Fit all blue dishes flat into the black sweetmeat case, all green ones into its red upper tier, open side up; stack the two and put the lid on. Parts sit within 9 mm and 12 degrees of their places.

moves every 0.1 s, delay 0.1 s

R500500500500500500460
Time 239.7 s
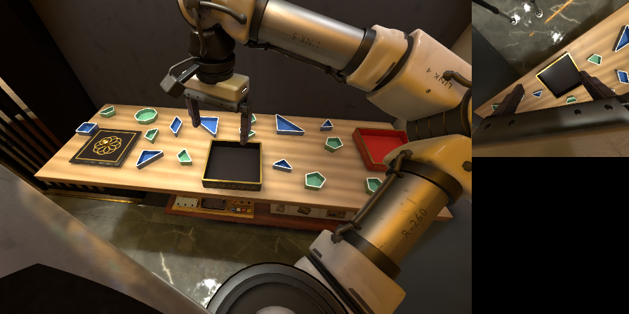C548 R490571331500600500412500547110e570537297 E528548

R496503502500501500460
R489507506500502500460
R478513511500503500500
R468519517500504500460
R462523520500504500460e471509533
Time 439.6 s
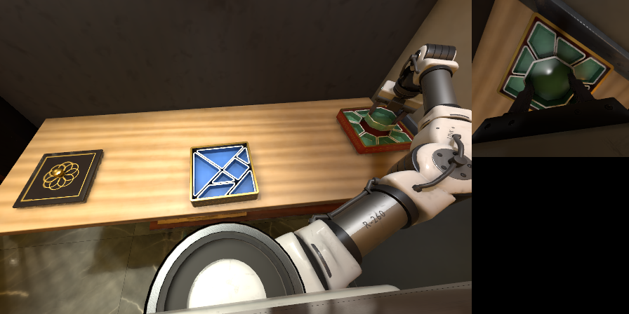C554 R628619378513598516578500438067e578568289 E494554

R498505499
R499505499501500501500
R500506499
R500506500500500500500
R499506501
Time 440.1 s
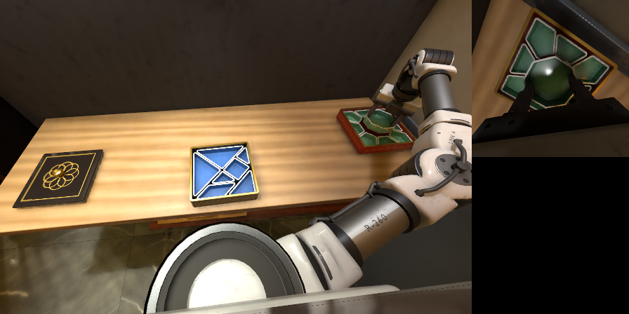C554 R627622378512598517578501438067e579570287 E494554

R499505501
R500505500
R500505499
R500506499
R500506500
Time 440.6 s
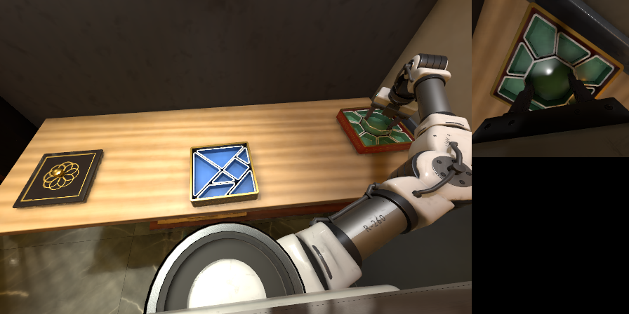C554 R627625378513598517578500438067e579572287 E494554

R500505500
R500505500
R500506500
R500506500
R500505500
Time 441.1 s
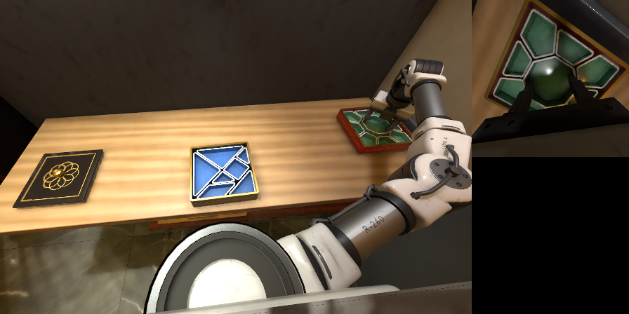C554 R627628378513598517578500438067e579573287 E494554

R500505500
R499505500
hold
hold
hold
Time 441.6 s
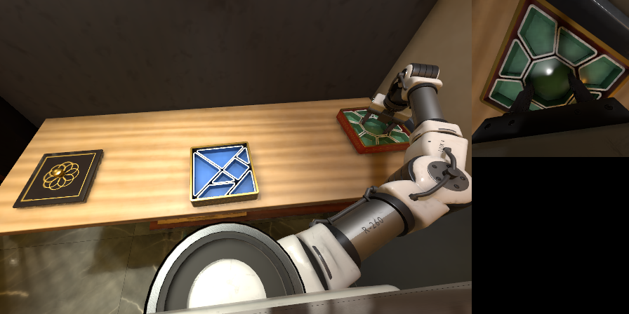C554 R627630378513598517578501438067e579574287 E494554

R500501500500500500490
R500501500500500500490
R500501500500500500490
hold
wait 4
R500494500500500500505
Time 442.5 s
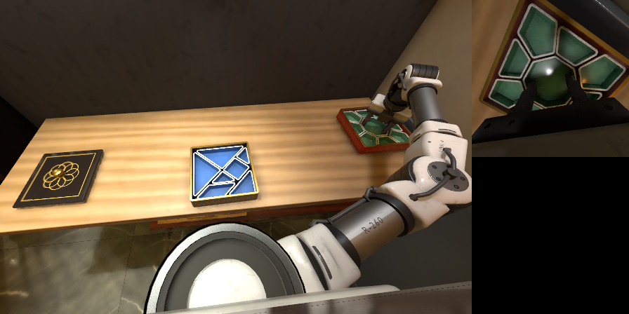C554 R627631378513598517578501438057e579574287 E494554

R500486500
R500477500
R498471500499499500471
R493474499497495499500
R487480498495489498500
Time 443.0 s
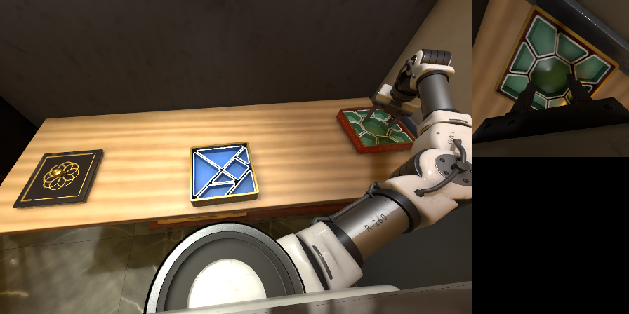C554 R626619378513598516580499440062e578568287 E494554

R484488497494486497500
R484494497493485497500
R485499497493485497500
R486500498494485496500
R486500498494485496500
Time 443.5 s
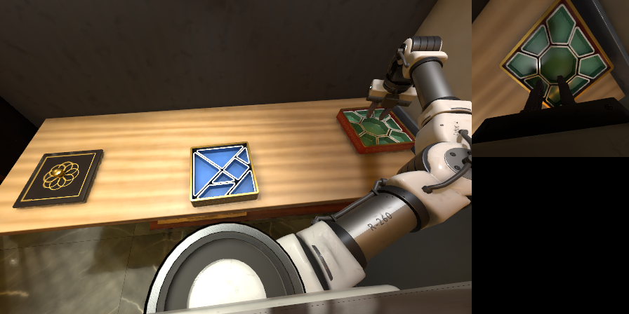C554 R617616376516598508593488465028e579564286 E494554

R485500498494486496500
R485501498495486495500
R485501498495485495500
R485501498495485495500
R486501499496486495500
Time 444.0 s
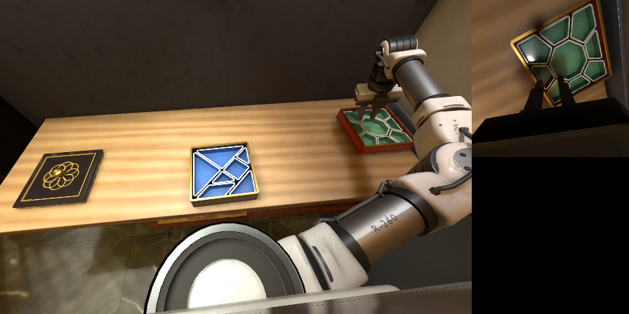C554 R609616375524597504597477494028e579562284 E494554

R489502499497489495500
R491504499497491496500
R494506500498493498500
R496506500499496499500
hold
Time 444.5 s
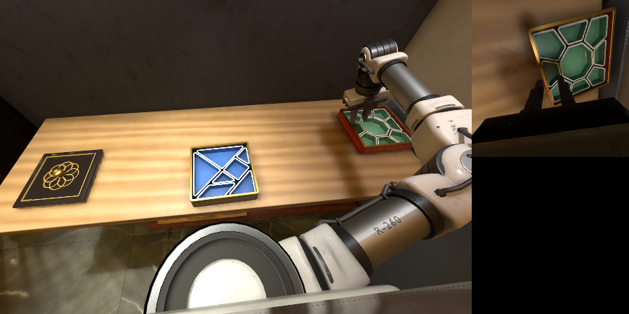C554 R605618375529596504595471510028e580561282 E494554

hold
R500500501500500500500
hold
R500501500
R500505500
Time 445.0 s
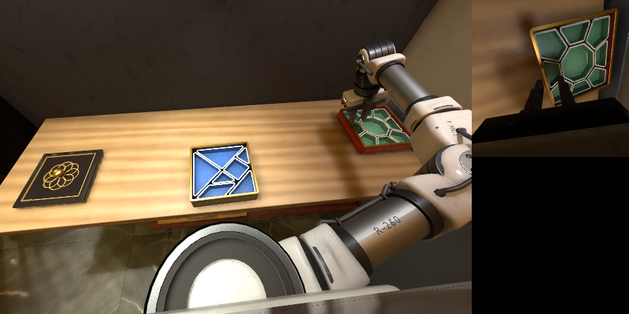C554 R605618375529596504595470510028e580561283 E494554

R500509500
R500514500e502512499
R500518499e502511499
R500520499e501509501
R499520500e501511500
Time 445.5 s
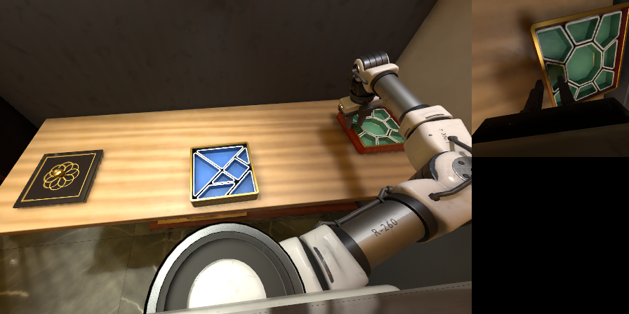C554 R605626375529596503595470510028e580566283 E494554

R499518501
R500515501
R500510500
R500505500
R500502500
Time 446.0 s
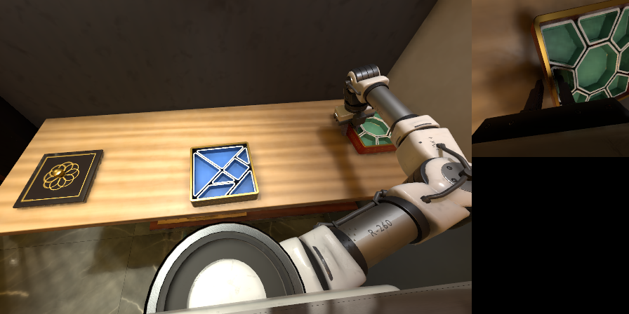C554 R605634375529596503595470510028e581570283 E494554

hold
R500500500500500500472
hold
hold
hold
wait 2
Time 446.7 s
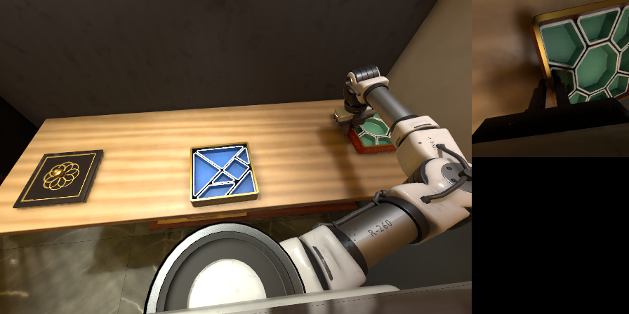C554 R604634375529596503595471511016e581570283 E494554

hold
hold
R501499501
R501496501
R501490501
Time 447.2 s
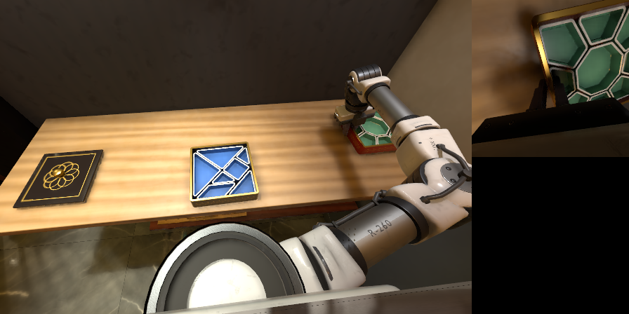C554 R604634375527596503596473511015e580570283 E494554

R501483500
R499473499
R495467497
R484464495
R474471491
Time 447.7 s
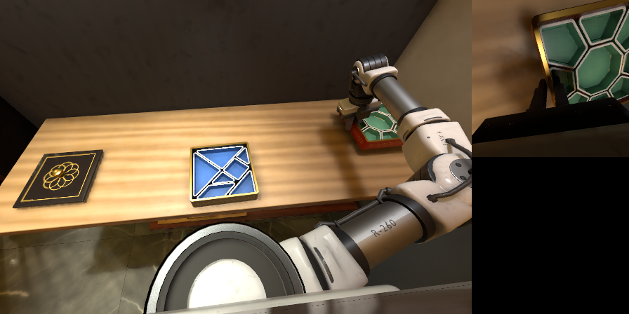C554 R602623374527596503596473510015e580564281 E494554

R467482488
R463491486500499497500
R460495486
R459496485
R458497484
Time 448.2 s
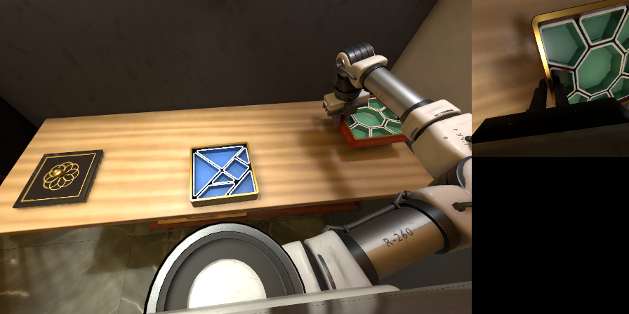C554 R583617367527596503595472511015e582559276 E494554

R457498484
R457497484499500497500
R458496485
R459497486500499497500
R459498485e497497507
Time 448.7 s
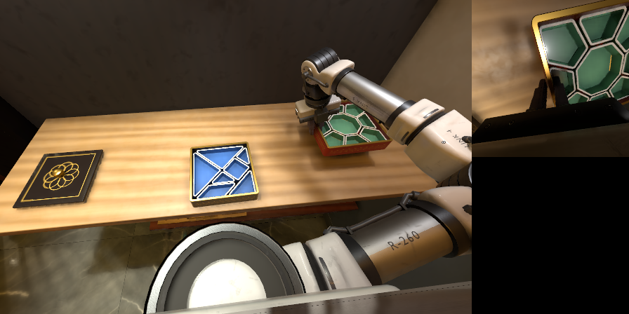C554 R560617359528596502595472511015e581556276 E494554

R458498486
R458498486
R459498486
R460498485
R459499485499499497500
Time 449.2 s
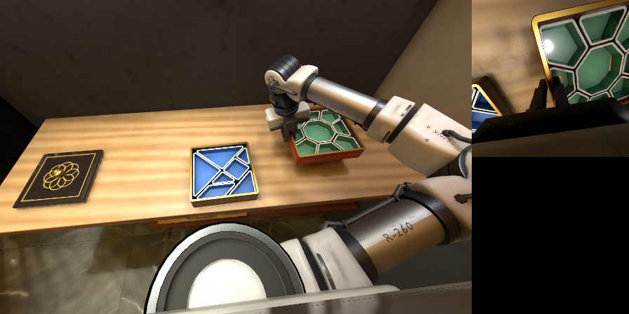C554 R538618351528596503595472511015e579555281 E494554

R458499485
R458498486
R459496486
R459496486
R459496486e481496529
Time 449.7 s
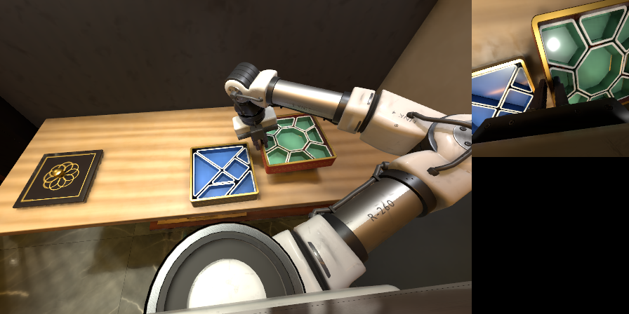C554 R515618344528596502595472512015e572553294 E494554

R460497486500499497500
R460498486
R460497485
R460496485
R460496485
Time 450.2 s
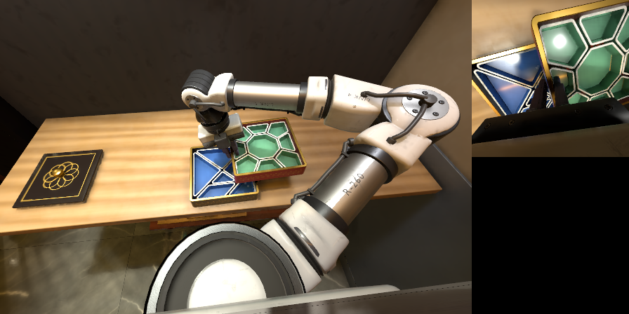C554 R493617336528596502595472512015e560552309 E494554

R459497485
R461498485500499497500
R465499486
R471501488
R478503491e473502517
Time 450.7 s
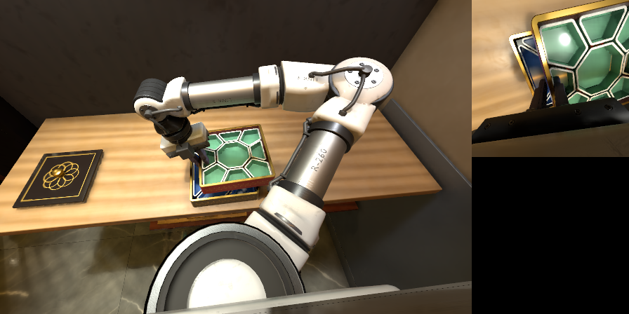C554 R472618328529596501595472513015e543550322 E494554

R486504495e481503512
R494504498
R498501500
R500498500500500497500
hold
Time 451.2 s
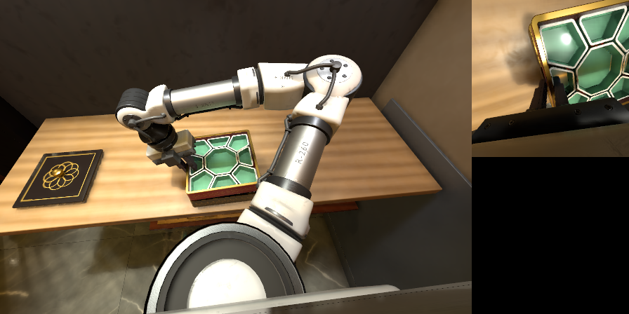C554 R466621326528596501595472513015e539552325 E494554

hold
R501497500500500497500
hold
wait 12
R501497499500500498500
R501498500500500499500
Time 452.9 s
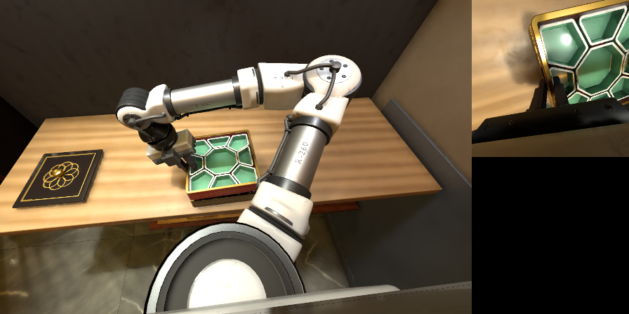C554 R467621326528596501595472514015e540553325 E494554

R501500500
R501501499
R501502499
R501501501
R501499504
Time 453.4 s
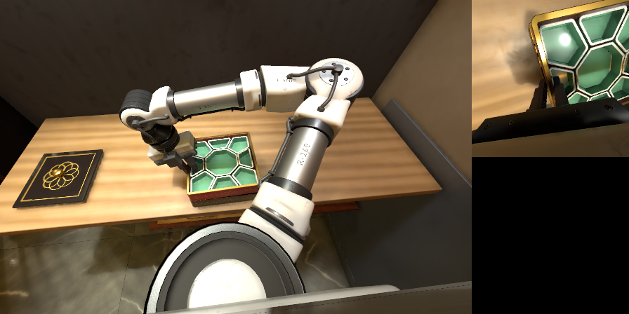C554 R467622326527596500595474514015e541554325 E494554

R500499504502500498500
R499499501504499498500
R498499498
R497498498
R497498498501501498500
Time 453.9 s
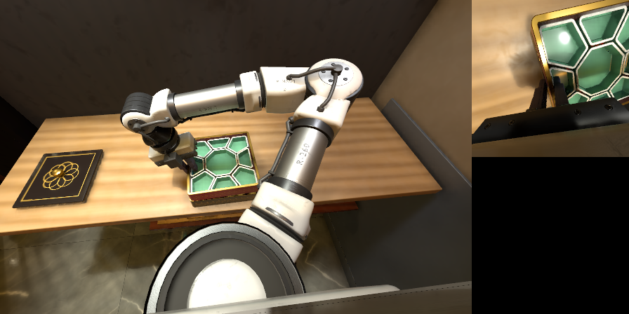C554 R466623327526597504596474514015e540554325 E494554

R499498499500500501500
R500498499500500502500
R501499499500500501500
R501500499
hold
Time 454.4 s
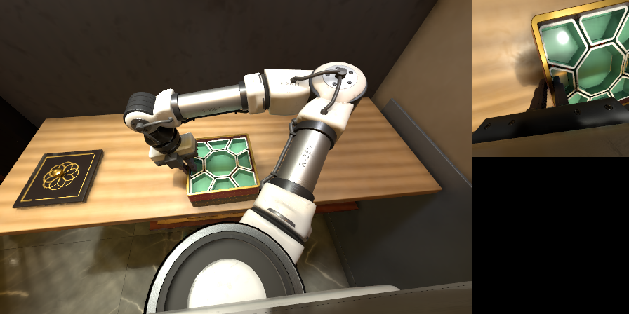C554 R466623327521598503597478513014e543555324 E494554

R501500499
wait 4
R501500499500500498515
R501500499500500498512
hold
hold
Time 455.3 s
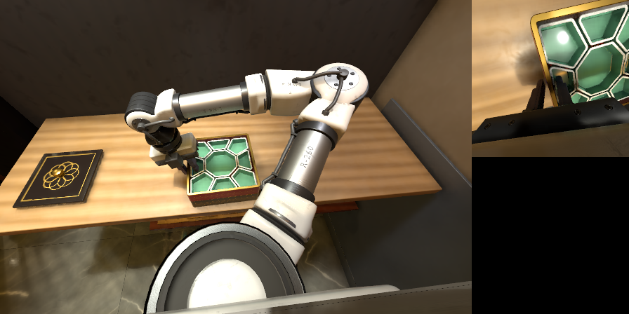C554 R466623327522598503597478513029e543555324 E494554

hold
hold
hold
hold
R500493500
R500486500
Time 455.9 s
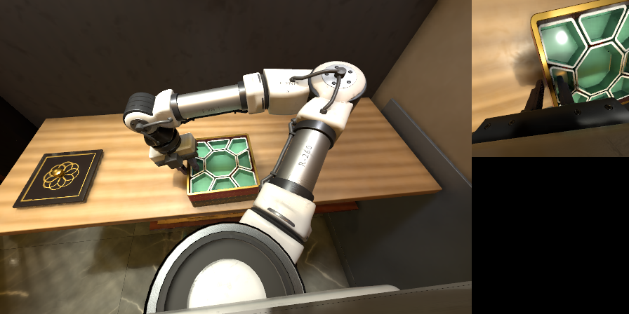C554 R466622327523597503596477513026e542554324 E494554

R500476500
R497471500500500500518
R479477500500500501500
R459487500500500502500
R448496501499500503500
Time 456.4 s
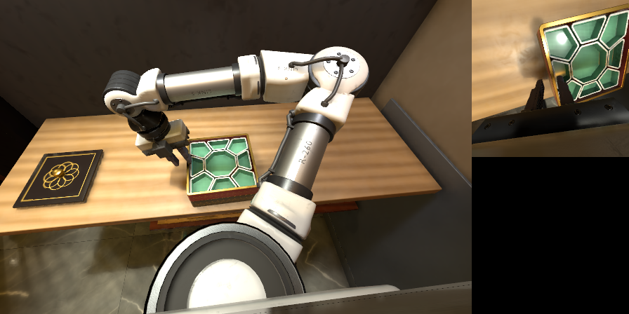C554 R457611327521598503597478513026e534548326 E494554

R446500501499500503500e453504520
R447500499500501504500e453506517
R447501498500501504500
R447501500500500504500
R447500501500500504500
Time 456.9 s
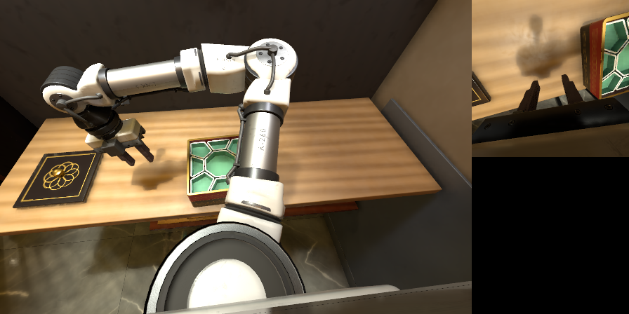C554 R428611327515599502598484512044e509550335 E494554

R448499501500500504500
R448499501500501503500
R447500500500501503500
R446502500500500504500
R447502500500500504500
